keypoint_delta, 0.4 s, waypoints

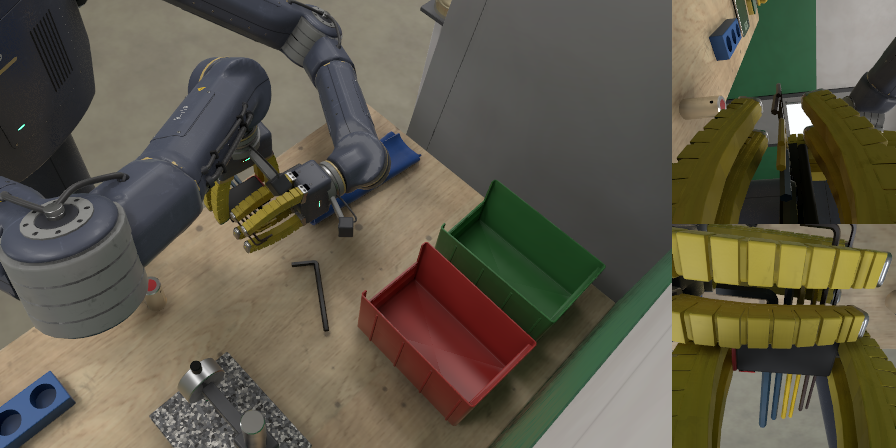R -97 856 574, 0 100 0, -79 0 -61, 72. L -93 857 511, -80 1 -61, -1 -100 0, 29. Camera 1929, 5 85 53, 100 -6 0

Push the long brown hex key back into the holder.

R500499500492501495508501506 L508500492500529500500471500
